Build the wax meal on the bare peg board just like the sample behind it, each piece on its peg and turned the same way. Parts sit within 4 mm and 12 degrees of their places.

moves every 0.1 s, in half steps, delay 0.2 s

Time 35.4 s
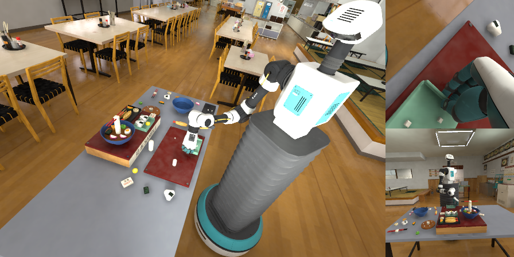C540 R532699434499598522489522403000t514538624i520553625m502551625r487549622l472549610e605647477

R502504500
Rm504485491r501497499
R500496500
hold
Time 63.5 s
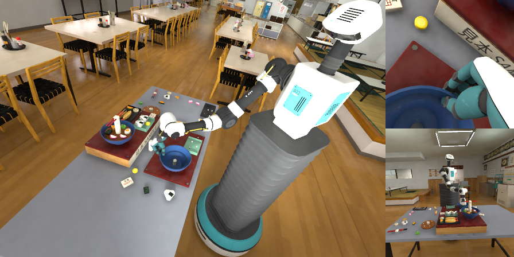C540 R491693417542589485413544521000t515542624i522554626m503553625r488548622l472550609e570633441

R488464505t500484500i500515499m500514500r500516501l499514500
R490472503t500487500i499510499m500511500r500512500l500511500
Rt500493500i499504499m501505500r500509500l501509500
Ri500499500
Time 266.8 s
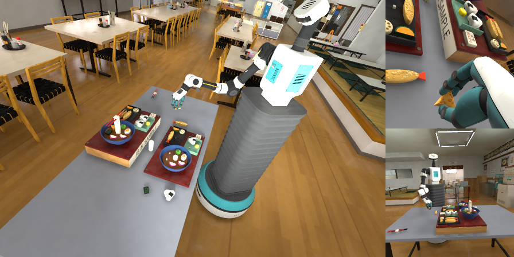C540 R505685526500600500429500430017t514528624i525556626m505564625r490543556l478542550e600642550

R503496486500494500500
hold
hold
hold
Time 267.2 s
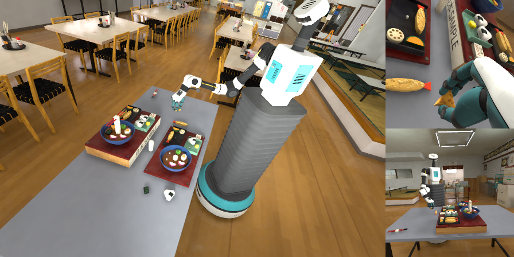C540 R505685521501600500435500424017t514528624i525555626m505564625r490543556l478542550e598642546

hold
B501501501
B505507510
B514518527
B523530545
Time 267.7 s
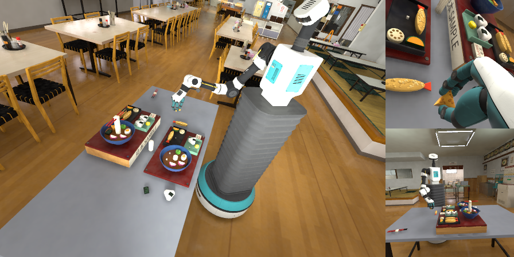C540 R505685521500600500435500424017t514528624i525555626m505564625r490543556l478542550e598642546

B529539558
Rt504511497i497491497m501494497 B532544565
B532543563
R504496504 B527536553
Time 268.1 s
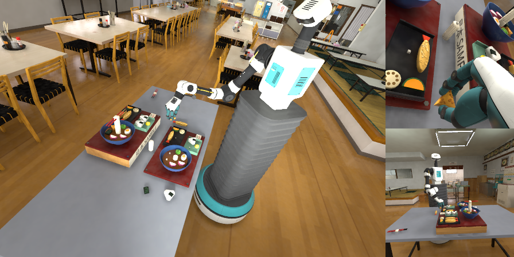C540 R495685479501600500447500415017t514528624i525555626m505564625r490543556l478542550e583642518

B519526538
B510513520
hold
hold
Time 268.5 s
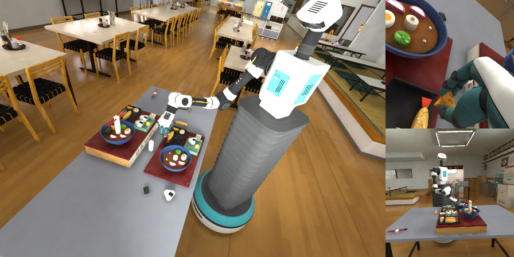C540 R493685448500600501458501409017t514528624i525555626m506564625r490543556l478542550e575642499

hold
hold
hold
hold
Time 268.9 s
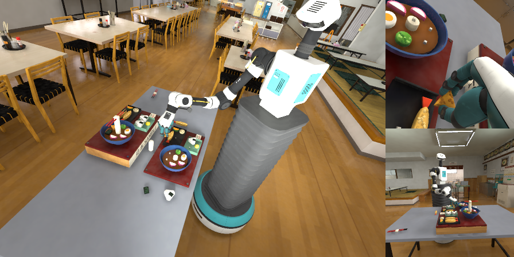C540 R493685451501600500458500409017t514528624i525555626m506564625r490543556l478542550e575642500

hold
hold
R507492488500492500500
R511488473500482500500
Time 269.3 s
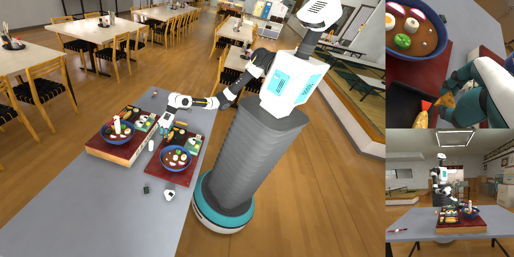C540 R492685449501600500458500409017t514528624i525555626m506564625r490543556l478542550e575642499

R519480449500468500500
R523478435500458500500
R528474415500444500500
R533476406500436500500
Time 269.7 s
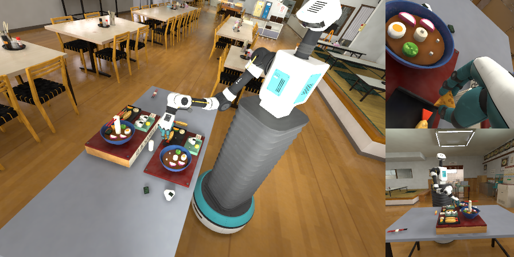C540 R495682441501600500476500403017t514528624i525555626m506564625r490543556l478542550e572641492

R533480406500436500500t505512497i496490496
R530492417500444500500t505514496m501492497
R523508441500460500500t505515496i496489495
R516522463500476500500
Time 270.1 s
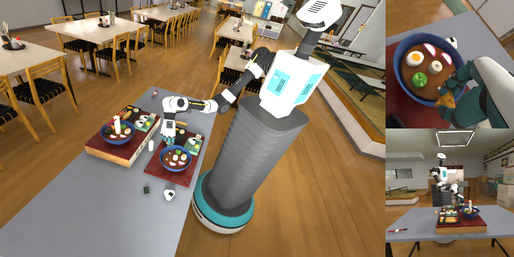C540 R501680423500600500518500402017t514528624i525555626m506564625r490543556l478542550e567634475

R509526484500488500500
R504518496
R502506500
R502500500
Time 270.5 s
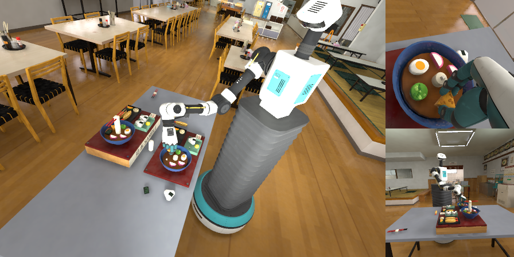C540 R503684418501600501530500404017t514528624i524555626m506564625r490543556l478542550e565631470

hold
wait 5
R502498500500508500500
R500502500498518500500
R500504500498528498500
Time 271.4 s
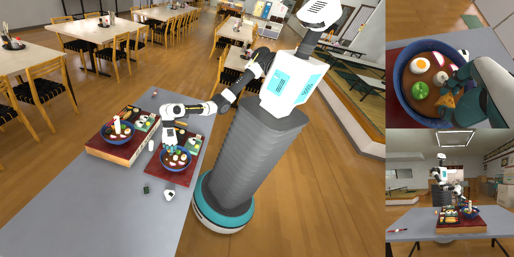C540 R503685419500600500529500404017t514528624i524555626m506564625r490543556l478542550e565631470

R500506502496530498500
R502506502498524498500
R502508502498514500500
R502508498
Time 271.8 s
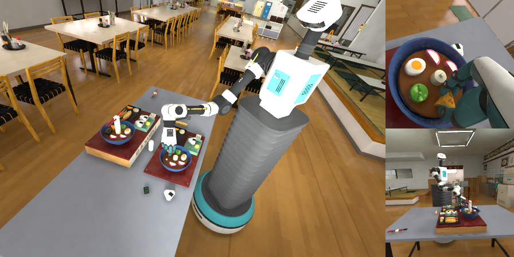C540 R502686419502600499514498401017t514528624i524555626m506565625r490543556l478542550e568634473

R502510498
R502510498
R502508500
hold
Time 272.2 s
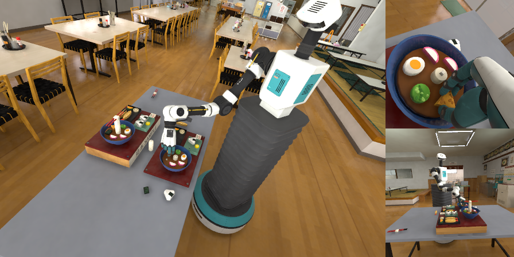C540 R502689419502600498507498400017t514528624i524555626m506565625r490543556l478542550e569635473

Rt506516496
hold
hold
R502498500t504510497i498493497m501495498
R502494498500500502500t501502500i499498500m500499500
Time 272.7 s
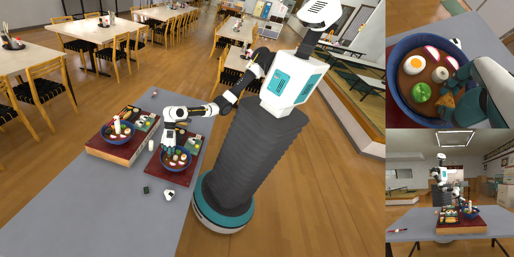C540 R502689419502600497508497400017t515528624i524555626m506564625r490543556l478542550e569635473

R502490498t500498500i500502500m500502500
R502484498t500496500i500503500m500504500
R504472500t500494500i500508499m500507500r500500501l500500501
R504462500t501490500i500517499m501511500r500498504l500498504
R502470500t501493500i500520498m501510499r500499503l501497504
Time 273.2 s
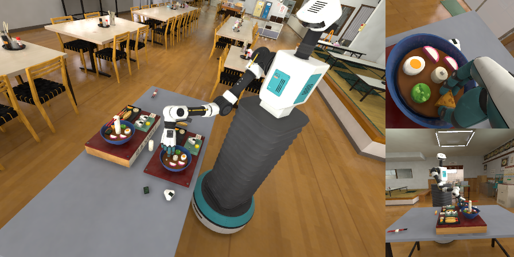C540 R502688419501600497508497400023t514525624i525557626m505568625r490543556l478542550e570636474

Rt501499500i499512500m501504500r500498506l500499504
R502496500i499503500m500497500r500499505l501500502
Ri499498501r500500504l500500502
Rr500500502
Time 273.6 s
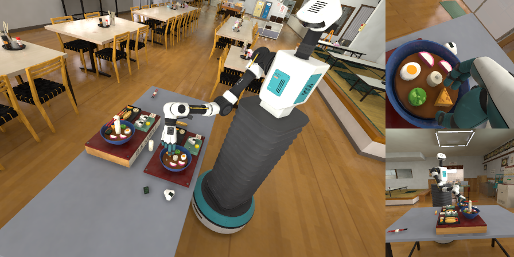C540 R502683419501600497508497400043t515518624i524576625m506578625r490541561l478540555e570636474

Ri500498500r500500502l500500502
Ri500499500
Rr500500502l501500502
hold
R502496498504500498500
R500498494514498495500l500500501
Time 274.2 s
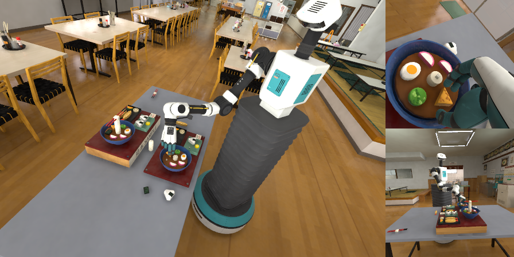C540 R502683419501600497508497400038t515520624i524573625m506573625r490541565l478540558e570636474

R499498488522494493500
R497498486528492491500
R497498486531492490500
R499498486531492490500
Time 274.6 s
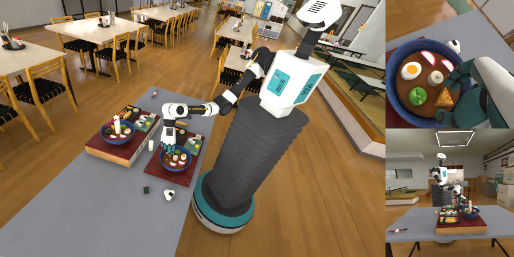C540 R502684418505600508510507401038t515520624i524573625m506573625r490541566l479539559e566630467

R501498488526492491500
R502496494
R502496498506498500500
hold
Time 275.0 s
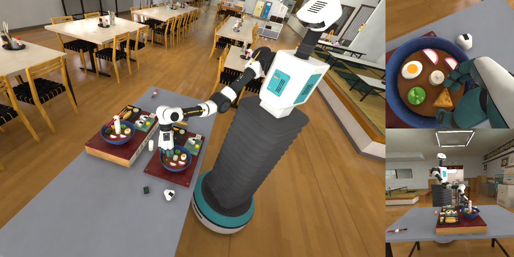C540 R501684416511596527517525405038t515520624i524573625m506573625r490541566l479539559e559620458

hold
R502496500500500500500
R502500500
R502504500
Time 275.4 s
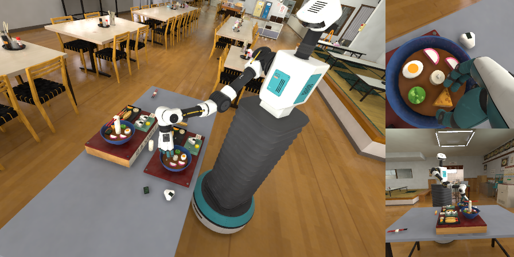C540 R501684416510595528517526405038t515520624i524573625m506573625r490541566l479539559e560620458

R504508500
R504508502
R504510502
R504510502
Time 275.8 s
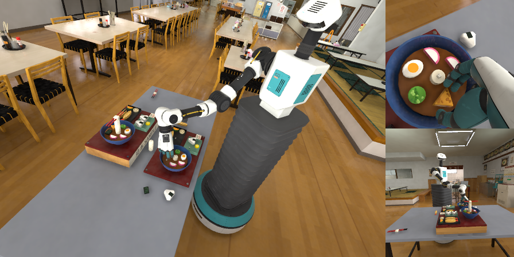C540 R501686416511595528517526405038t515520624i524573625m506573625r490541566l479539559e559620458

R504506500
hold
hold
hold
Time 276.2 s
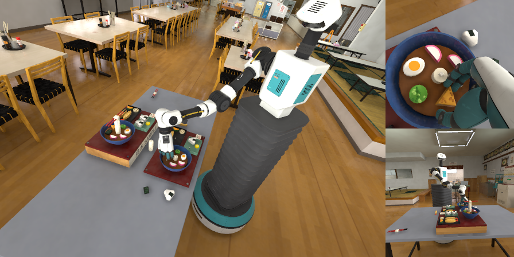C540 R502688417511595528517526405038t515520624i524573625m506573625r490541566l479539559e559620458

R502498500500498500500
Rt500504500i500496500m500495500
hold
Rt500504500i500496500
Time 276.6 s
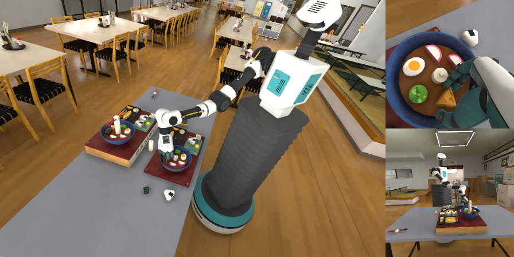C540 R502688417511595528517526405038t515520624i524573625m506573625r490541566l479539559e559620458

Rt500504500i500496500m500495500
Rt500504500i500496500m500495500
Ri500496500m500495500
Rt499499500i500496500m501500500
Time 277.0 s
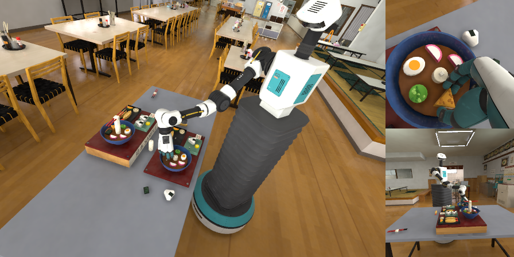C540 R501688417511595528518526405028t516525624i524568625m506567625r490541566l479539559e559619458

Ri500495500m500501500
Ri500495500
Ri500495500
Ri500494500
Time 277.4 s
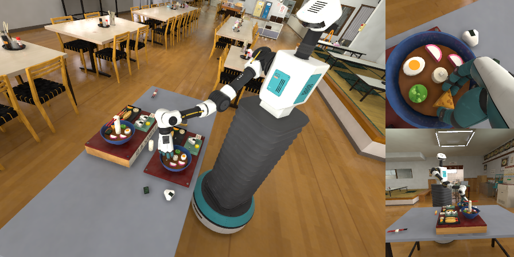C540 R501688417511595528518526405027t515524625i524565626m506566626r490541566l479539559e559619458

Ri500494500
Ri500493500
Ri499492499
Ri499492499
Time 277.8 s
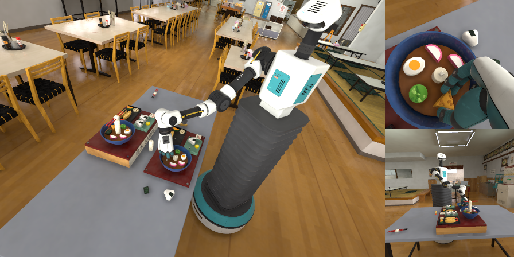C540 R501688417511595528518526405024t515523624i524560626m506566626r490541566l479539559e559619458

Rt501508499i499496498m500496499r500500499
R502494500t502515497i498494497m500493498r500500497l500500498
R502490500498500502500t502520495i497492496m500491497l501500497
R504490502490504503500t501513497i498493497m500494498r500500497
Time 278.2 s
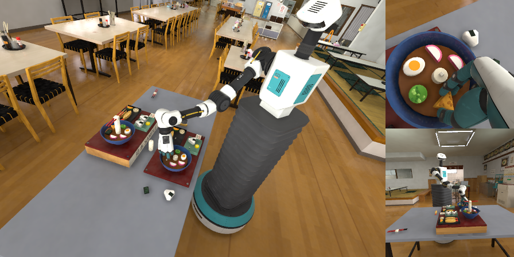C540 R502688417511595528518526405021t514524625i524555626m506566626r490541566l479539559e559619458

R506492504482506507500r500500497l501501498
R506494506478506509500t502512497r500500497l501500498
R506494506476506509500t502511498r500500497l500500498
R506494506476506509500r500500497l500500498
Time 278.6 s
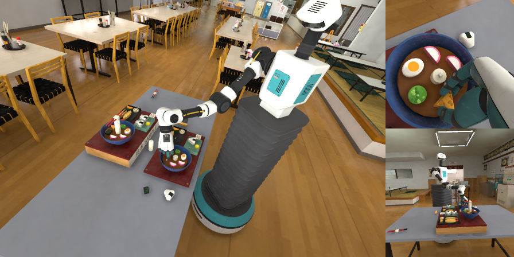C540 R502687417509597522515520403020t514526624i524555625m506565625r490541562l479540556e562624461

R504494506476504507500t502512497m500494497l500500498
R502494502484502505500i498494498m500494498r500501497l500501498
R502496500l500501498
hold
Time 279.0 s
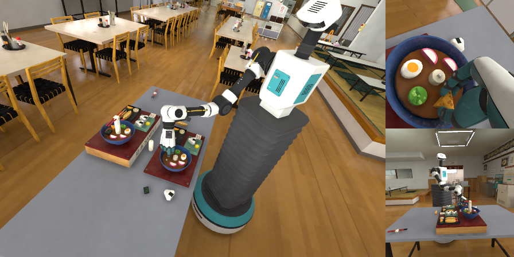C540 R502686418503600505511505401020t514525624i524555625m506565625r490540559l479540554e567632469

hold
Rr499501499l500501499
R504498500502498502500
R504500500504498504500
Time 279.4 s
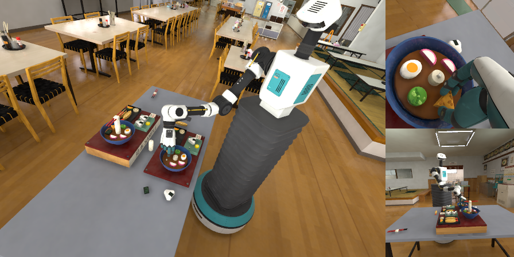C540 R502686418502600502510502401020t514526624i524556626m506566625r490541557l478541552e568633470

R506506500
R504508498
R504510498
R502508498
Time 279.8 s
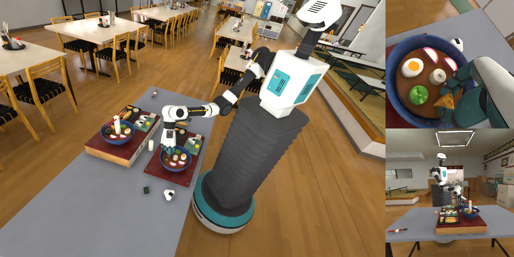C540 R502687418501600504511504401020t514526624i524556626m506566625r490542556l478542551e568633470

R502508500
Rt501511497m500494497r500501499
Rt501513497m500494497
Rt501515496i499492497m500493497
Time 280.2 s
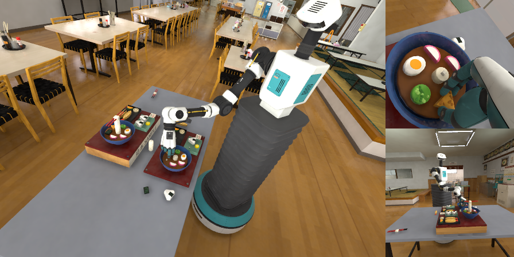C540 R502689418501600504511503401020t514525624i524555626m506565625r490542556l478542551e568633470

Rt501517496i498492497m500492498
hold
R504498500500506500500
R508496502500516500500t501515496m500493497
R508496504500516500500t501507499i499497499m500497499
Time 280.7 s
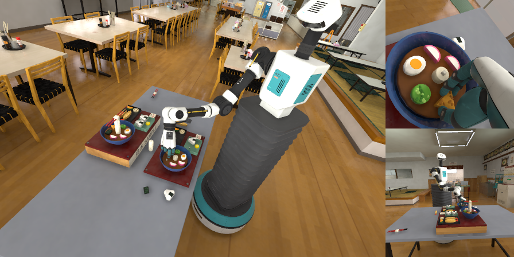C540 R502689418500600504511503401019t514526624i524555626m505565625r490543556l478542551e569634470

R506498504t501500500i501500500m500500499
R500498502t501497500i500502500m500502500
Rt501495500i500504500m500504500
Rt501489500i501518500m500511500r500498502l500499502
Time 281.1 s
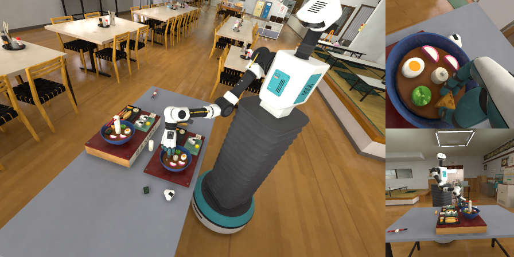C540 R503689418501600503503503400021t513525624i524556626m505566625r490543556l478542551e571635471

R500496500t501492500i501518499m501512500r500499503l500499503
Rt501497500i499520498r500498507l501498506
Rt501501500i498514498m501500500r500499506l500499504
Ri499506499r500499503
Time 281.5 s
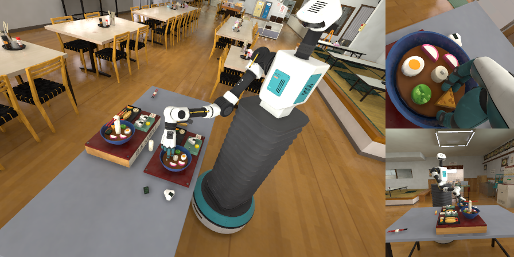C540 R502689419501600503503503400040t514517624i525569626m505576625r490541557l478541552e571635471

Ri500497501r500500502l500500502
Rr500500502
R502492500i500495501
R502484500r500500502l501500501
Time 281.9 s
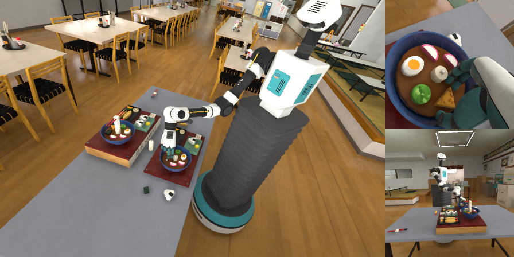C540 R502689419501600503503503400044t515518624i523579625m506576625r490540563l478540557e571635471

R502472500r500500502
R504464498l500500501
R504468498l500499501
hold
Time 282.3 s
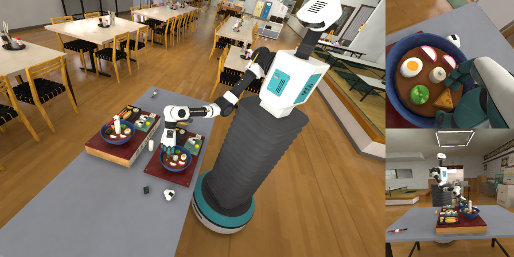C540 R502686419501600503503503400042t515518624i523575625m506576625r490540566l479540558e571635471

hold
hold
hold
R502484502
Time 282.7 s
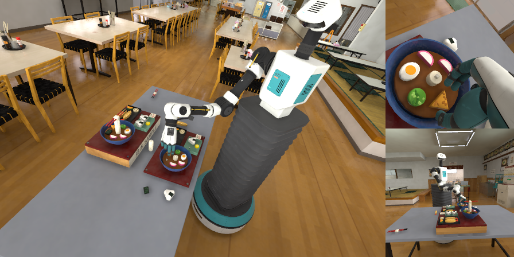C540 R502683419501600503503503400042t515518624i523575625m506576625r490540566l478539559e571635471

R501472510
R502468532500502500500
R505476556500506500500
R506486584500508500500
R505494602500508500500t500504500i500496500m500495500
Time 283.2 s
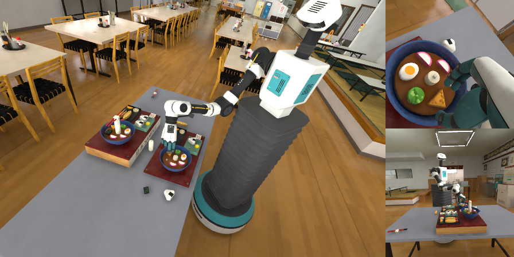C540 R502679423501600503502503400042t515518624i523575625m506576625r490540566l478539559e572637476

R504504610500508500500
R504510610498508500500t500504500i500496500
R506514610498508500500t500504500i500496500m500495500
R506516610500508500500i500496500
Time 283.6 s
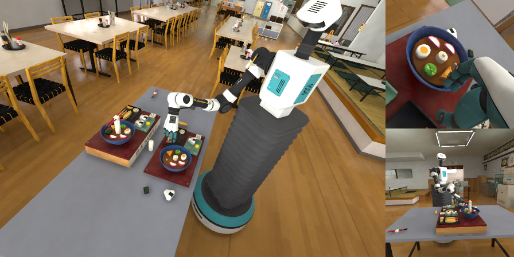C540 R503678440501600503497503400037t515520624i523572625m506572625r490540566l478539559e573641490

R506518608500508500500t500504500
R504520608498508500500t500501500i501500500
R504522610498510500500t500507499i500497500m500497499r500500498l501500499
R504522608498510500500t500502500i500499500m500499500r500500499l501500500
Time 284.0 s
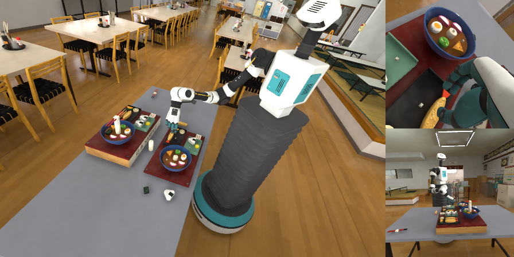C540 R504683465501600502491502400028t515525624i523568625m506567625r490540566l478539559e576639521

R506524608500508500500t501508498i499496499m500496499r500500498l500500499
R504524606500508502500t500498501i500501501m500502501r500500501l500500501
R505522600500508502500i500501501
R503520588500508500500
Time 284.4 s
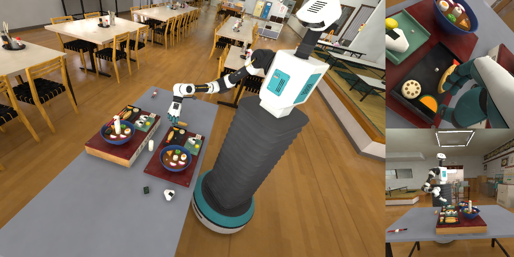C540 R505688487501600501485501401020t515530623i523565625m506565624r490540565l479539559e579628543

R504518572500506500500m500501500
R503514558
R502510540500502500500
R501506526500502500500
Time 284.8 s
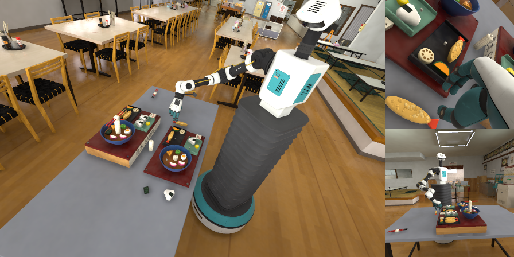C540 R505692503500600501480501402025t515527625i523567626m506567625r490540566l479539560e579621552

hold
R502498502
hold
hold
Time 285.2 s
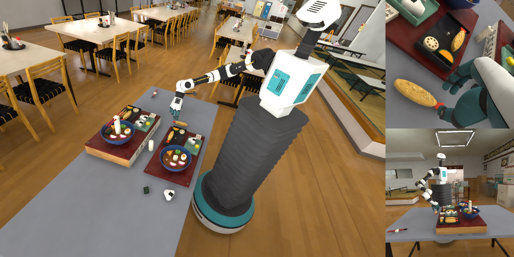C540 R505694509500600500479500402026t515526625i523567626m506567625r490540566l479539560e579617555

hold
R500506498
R500516498
R500530498
R500538496498500500500
R502540496
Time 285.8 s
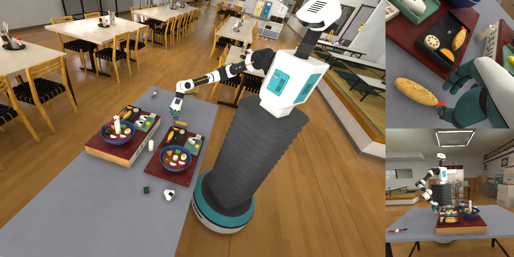C540 R505696509500600500479500402026t515526625i523567626m506567625r490540566l479539560e579620553

R502534498
R502522498
R500512498
R500504498
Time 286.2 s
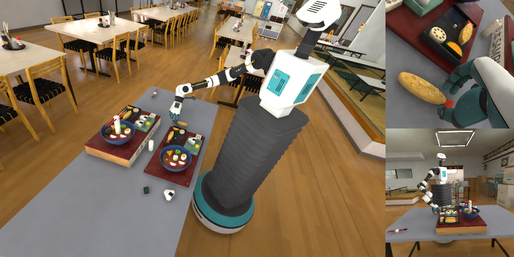C540 R505703509500600499479499402026t515526625i523567626m506567625r490540566l479539560e580624549

hold
hold
Rt500506500i500493500m500495500
hold
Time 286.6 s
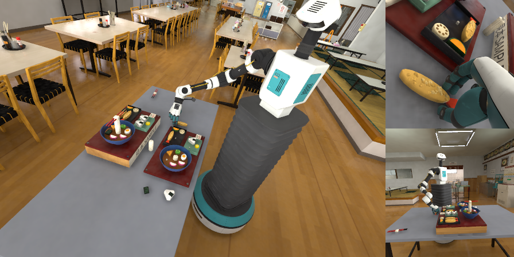C540 R505706509500600500479500402026t515526625i523567626m506567625r490540566l479539560e580626547

Rt500506499i500493499m500495500
Rt500506499i500493499m500495500
Rt500505500i500493500m500495500
Rt500499500i500499500m500495500
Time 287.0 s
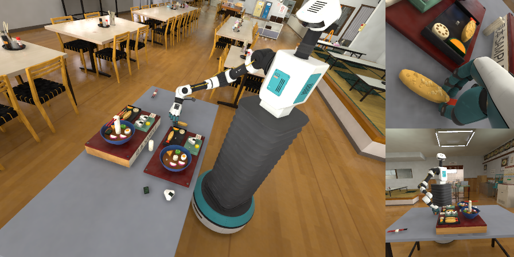C540 R505706509500600500479500402013t515532624i524560626m506562625r490540566l479539560e580626547

Rm500497500
Rt501509497i499494497m500497498r500500499l500500499
Rt502517495i499491497m500496497r500500497l500500497
Rt502522493i498489497m500494497l501500497
